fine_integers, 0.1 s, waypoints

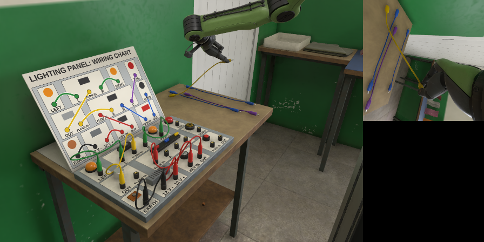R 212 -598 1029, -81 5 -58, 2 -99 -12, 0, tips 15 36 125, 16 58 127, 7 45 63, -10 43 55. Camera 546 452 1332, -14 -87 -47, -99 15 1
21222,-59757,102916,-27042,-1147,13907,47,1523,3592,12475,1563,5766,12687,673,4512,6280,-983,4266,5537

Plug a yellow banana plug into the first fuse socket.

21217,-59758,106916,-28291,-4776,15070,0,1720,5419,11879,1853,3984,12048,671,4486,6339,-980,4246,5574
